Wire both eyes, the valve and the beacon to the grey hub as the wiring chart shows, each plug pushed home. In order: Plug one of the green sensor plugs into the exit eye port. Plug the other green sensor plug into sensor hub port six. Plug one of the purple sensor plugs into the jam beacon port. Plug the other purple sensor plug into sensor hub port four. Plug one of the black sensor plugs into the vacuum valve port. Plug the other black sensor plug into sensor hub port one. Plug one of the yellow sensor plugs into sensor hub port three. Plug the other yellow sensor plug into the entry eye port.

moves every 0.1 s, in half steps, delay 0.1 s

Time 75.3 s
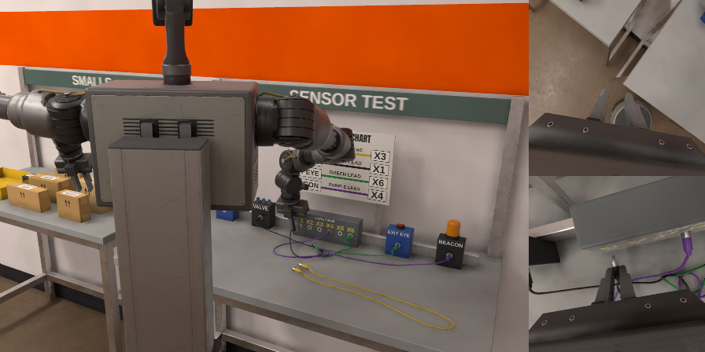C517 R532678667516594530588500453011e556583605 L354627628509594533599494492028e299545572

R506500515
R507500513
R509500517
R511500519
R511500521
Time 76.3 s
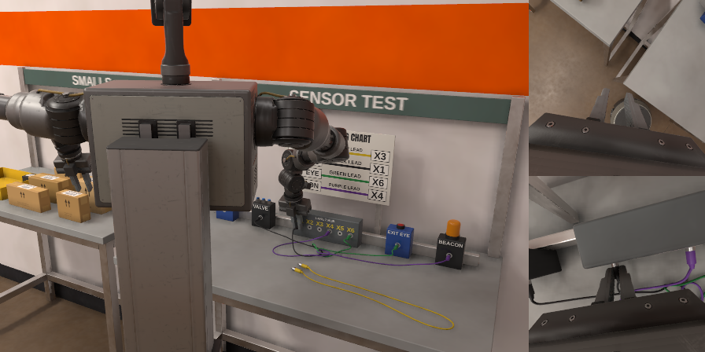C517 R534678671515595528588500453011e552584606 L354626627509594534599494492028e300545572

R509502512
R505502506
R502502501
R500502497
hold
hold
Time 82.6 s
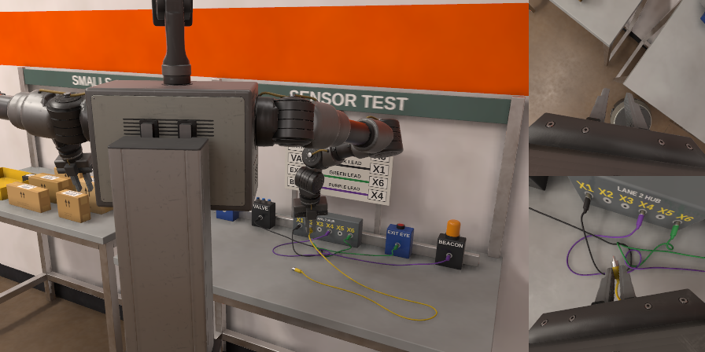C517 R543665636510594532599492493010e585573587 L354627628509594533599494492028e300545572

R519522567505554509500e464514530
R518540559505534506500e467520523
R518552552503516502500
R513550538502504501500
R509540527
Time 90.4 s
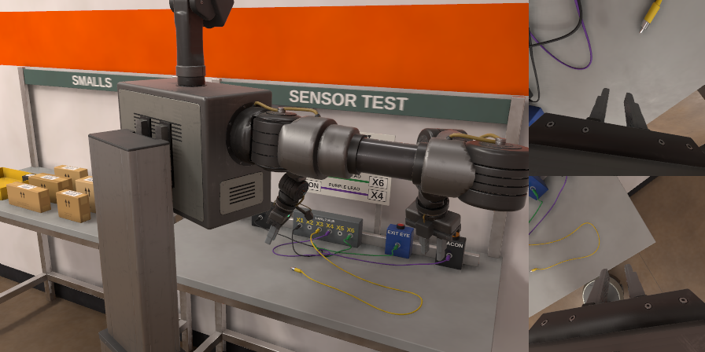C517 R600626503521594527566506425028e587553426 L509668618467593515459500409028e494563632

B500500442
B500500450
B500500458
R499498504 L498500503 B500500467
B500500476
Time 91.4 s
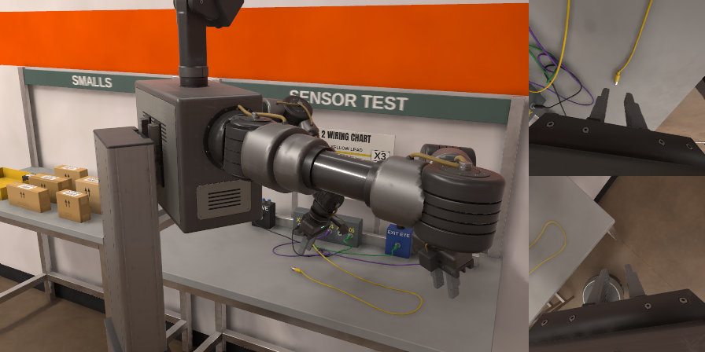C517 R593626467527594521545506411028e562553395 L533668600472593523437500422028e523563618

hold
hold
L496516502
L492534507500498500500
L490558510500496500500
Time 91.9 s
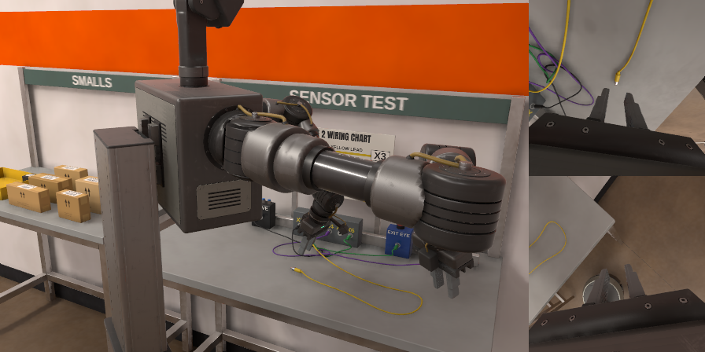C517 R593626467527594521546506411028e562553395 L533669601472593523437500422028e522564618

L489568511
L486566512498498499500
L486556512
L490540510
L491528505
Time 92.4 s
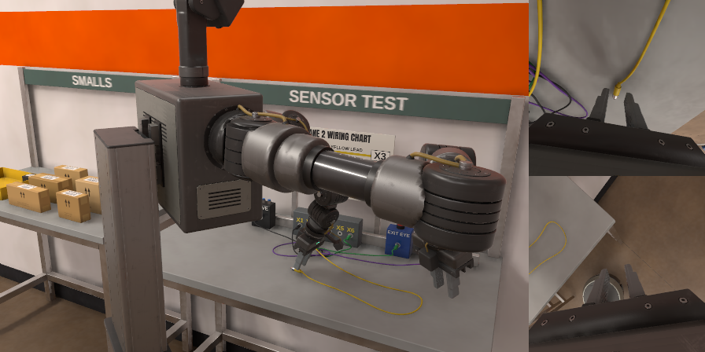C517 R593626467527594521546506411028e562553395 L530684603471593522439500421028e520575617

hold
hold
L500502500500500500472
L500502500
hold
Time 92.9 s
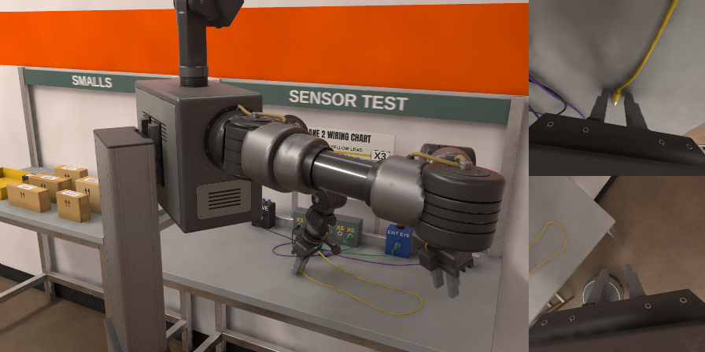C517 R593626467527594521546506411028e562553395 L529688604472593522439500421023e519578617

hold
hold
hold
L498480499
L498456499500498500500
L498426506502492497500
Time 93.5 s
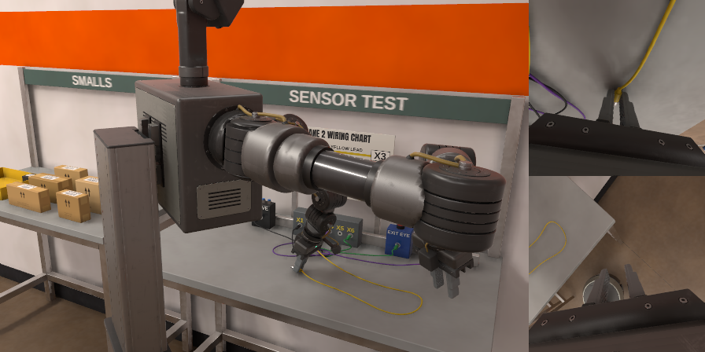C517 R593626467527594521546506411028e562553395 L529686604472593522439500421011e519577617

L493412512506482489500
L485428526508460473500
L475456539512436459500
L469480547510422452500e435482594
L470488548506420449500
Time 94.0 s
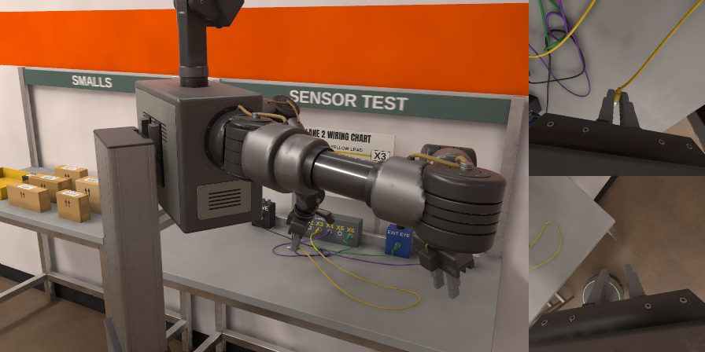C517 R593626467527594521546506411028e562553395 L525670610485597521470516406011e514565633

L470492548501418450500
L470492545498416450500
L469492547494416455500
L466492547490416457500
L465494549488414463500e408506560
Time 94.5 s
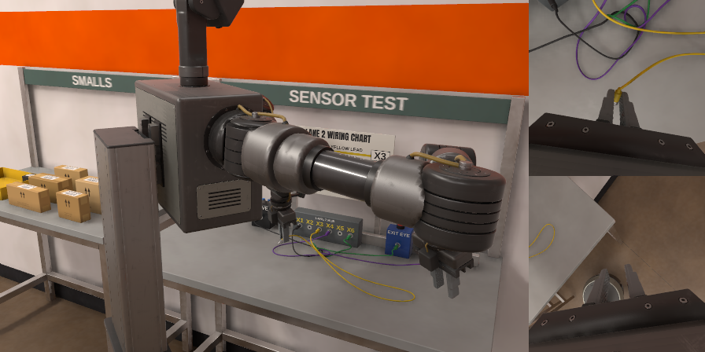C517 R593626467527594521546506411028e562553395 L518667622512597519547512413011e493565654

L464494550486414466500e407504552
L464494550483412469500e406504543
L461496551482412474500e404506539
L461498551483414477500e413502531
L461498551482414478500e419498523
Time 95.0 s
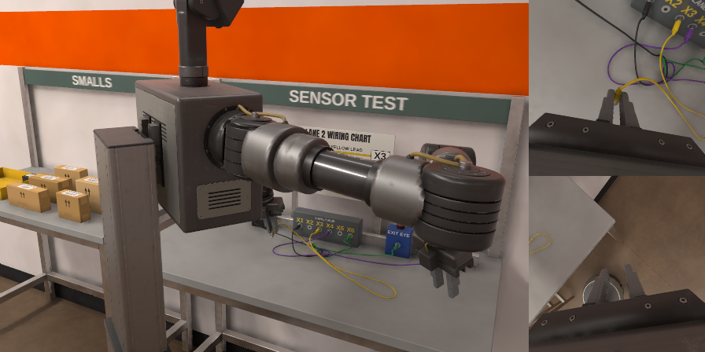C517 R593626467527594521546506411028e562553395 L509666634523595521594483470011e469566666

L458500551483412479500
L458500551483412482500
L461500551483412482500
L461498551483412482500
L458500551485412481500
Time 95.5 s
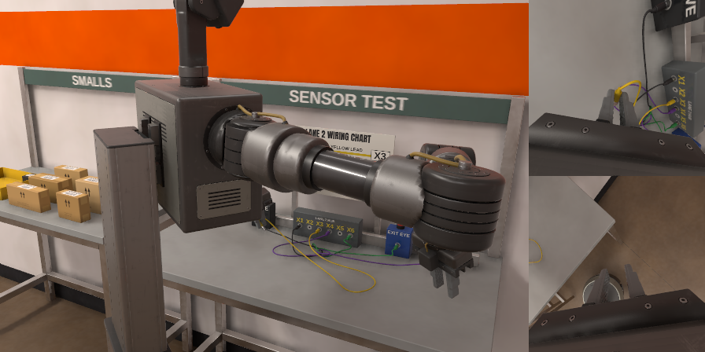C517 R593626467527594521546506411028e562553395 L498666647522594525582468547011e450566671

L458500551486412479500e440490506
L459500549486414479500e444488504
L461498551486414479500
L459500549484412478500
L459500549486412476500
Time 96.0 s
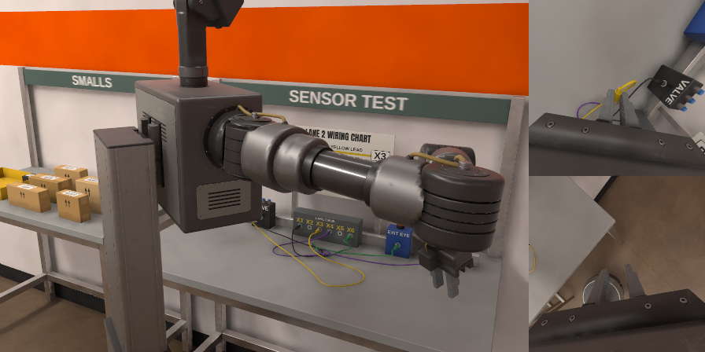C517 R593626467527594521546506411028e562553395 L488666660519594528519468593011e435564672

L458500551486414476500
L458498551486414476500
L458498551487414475500
L461500551487414475500
L463504547487422477500
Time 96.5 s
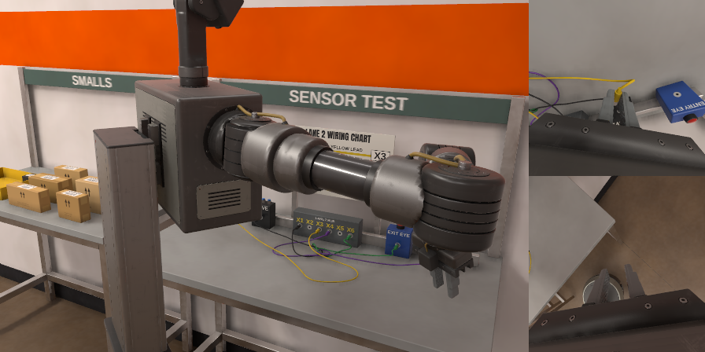C517 R593626467527594521546506411028e562553395 L477666673517594530443485580011e420562671

L466508550490434480500
L470520558494454485500e484496495
L474530566495470491500e494500498
L483532558496486495500e503506500
L490526543e507508501
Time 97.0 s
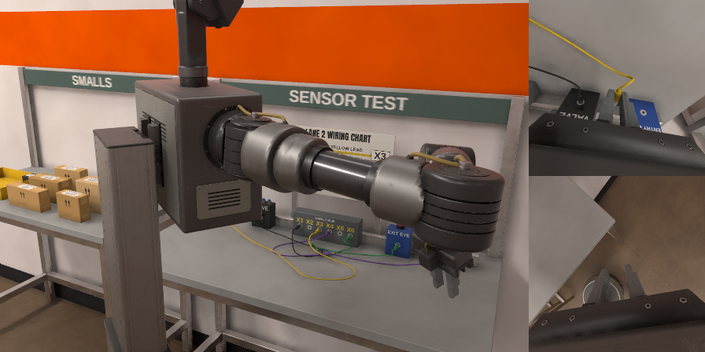C517 R593626467527594521546506411028e562553395 L470671688516594530412500548011e413561670

L494514524
hold
L498500499
hold
hold
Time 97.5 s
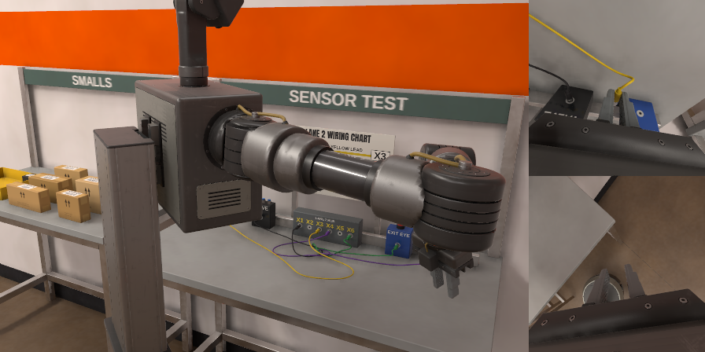C517 R593626467527594521546506411028e562553395 L469673692516594530412500547011e414562670

hold
hold
hold
L501500498
hold
hold
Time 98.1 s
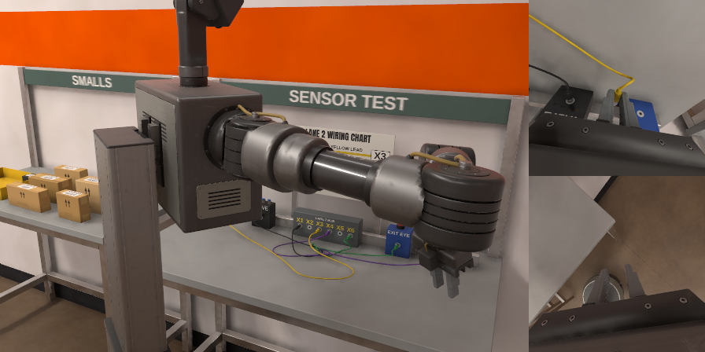C517 R593626467527594521546506411028e562553395 L469673692516594530412500547011e414562670

hold
L487504513
L474508528
L459512539
L453514545
L453516545
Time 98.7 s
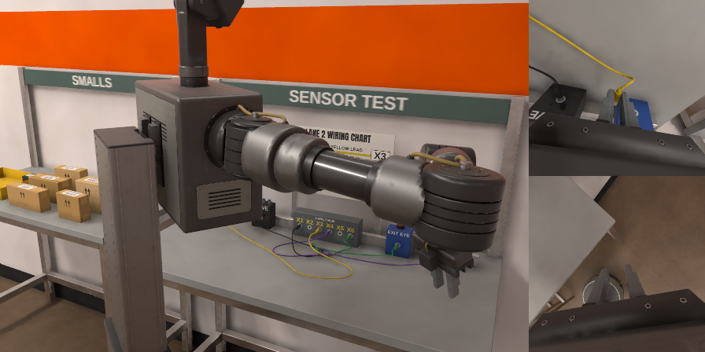C517 R593626467527594521546506411028e562553395 L465675697516594530412500547011e412562669

L459514544
L473510538
L490506533
L503504525
L508502522
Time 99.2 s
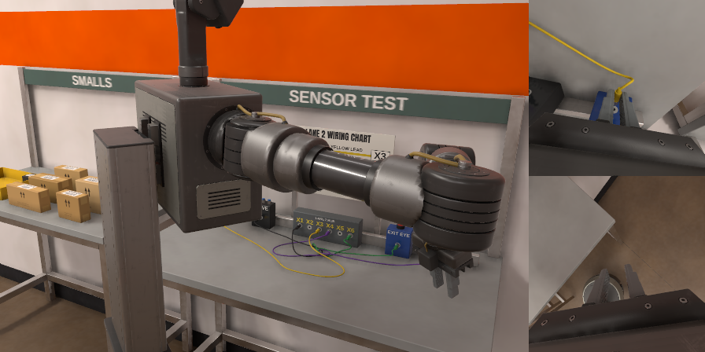C517 R593626467527594521546506411028e562553395 L456678707516594530412500547011e411563669

L511500519
L508498516
L508498516
L511500519
L511500521
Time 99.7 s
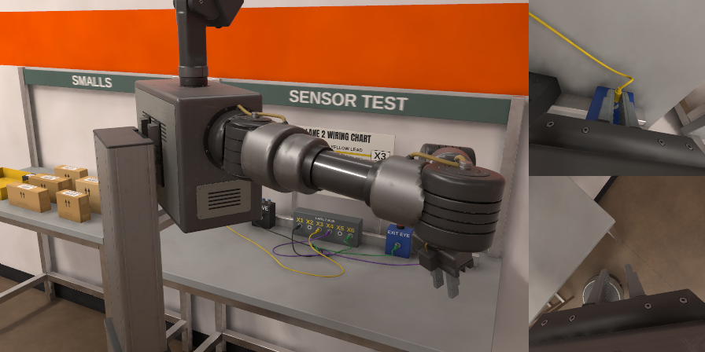C517 R593626467527594521546506411028e562553395 L458678711516594529412500548011e414564670

L513500525
L513500525
R502500504
hold
hold
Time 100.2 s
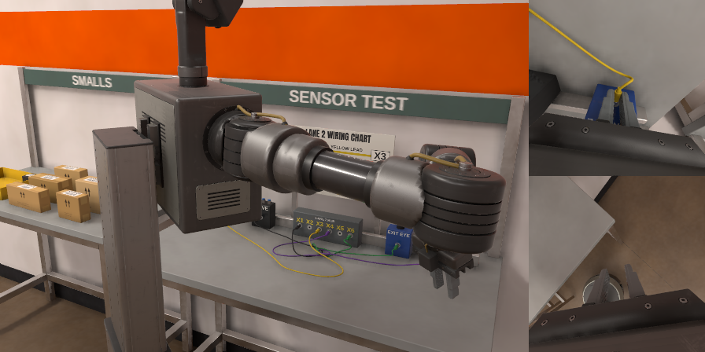C517 R593626467527594521546506411028e562553395 L459678712515595528412500548011e416565670

hold
L507500513
L505500506
L503500502
L498500499
L500500497
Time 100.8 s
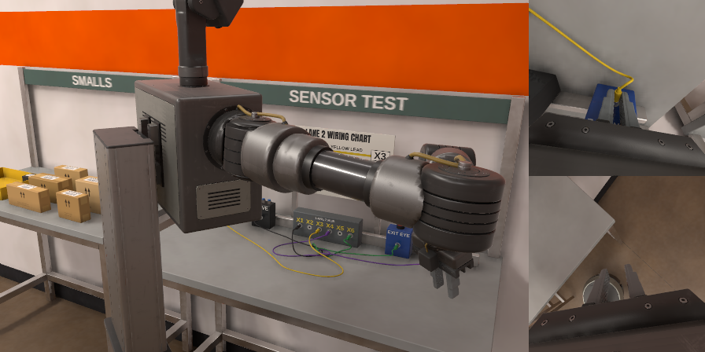C517 R593626467527594521545506411028e562553395 L459678712516594529412500547011e415564670

R500500500 L500500497
hold
hold
L500500497500500500517
hold
hold
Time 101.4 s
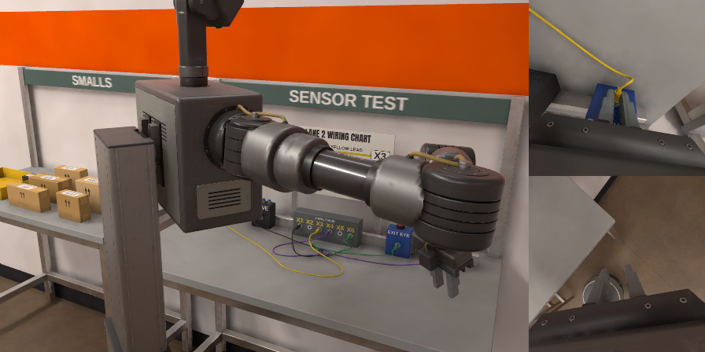C517 R593626467527594521545506411028e562553395 L459678712516594531412500547011e414564670

hold
hold
hold
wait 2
R500500500 L498480493
L494460485
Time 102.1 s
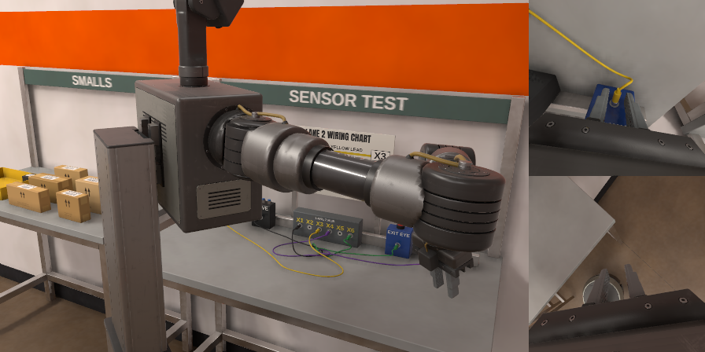C517 R593626467527594521546506411028e562553395 L459678712516594530412500547028e414564670

L482442468
L471432450500500500540
L463426436500500503540
L461424427500500503540
L459426423501500506536e422468460
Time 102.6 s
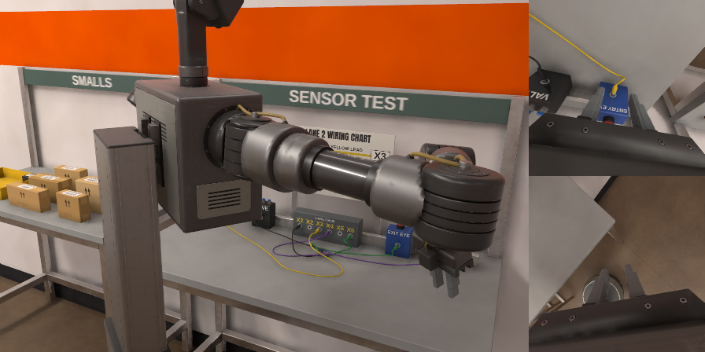C517 R593626467527594521546506411028e562553395 L453662700515594531412499547051e400556666

L457426421501498506500e425476460
L457428421501498508500e438480459
L458434427501498508500e449482468
L467448442
L477466462499500504500
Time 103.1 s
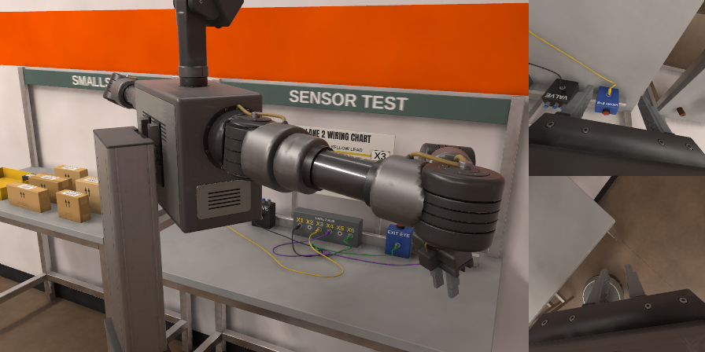C517 R593626467527594521546506411028e562553395 L442644681510594533411493546080e382549656

L487484480
hold
hold
hold
L500500500
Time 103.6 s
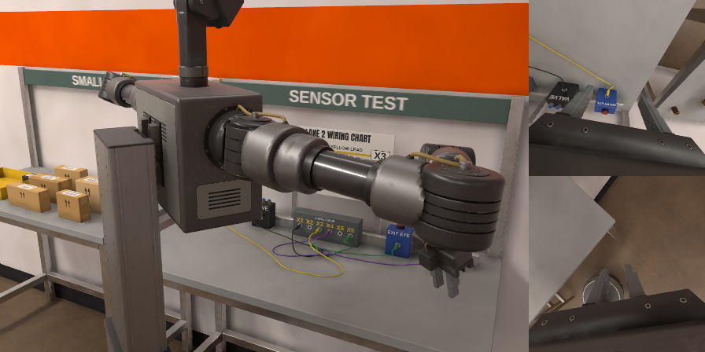C517 R593626467527594521546506411028e562553395 L440641678509594532412492546080e379547653

hold
hold
hold
hold
hold
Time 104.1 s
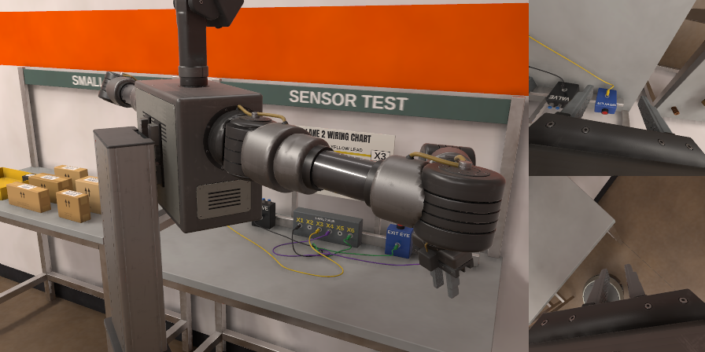C517 R593626467527594521546506411028e562553395 L440641678509594532412492546080e379547654

hold
hold
hold
hold
hold
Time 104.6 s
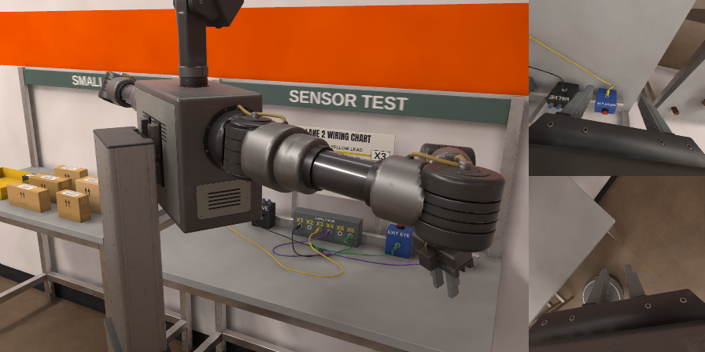C517 R593626467527594521546506411028e562553395 L440641678509594532412492546080e379547654

done
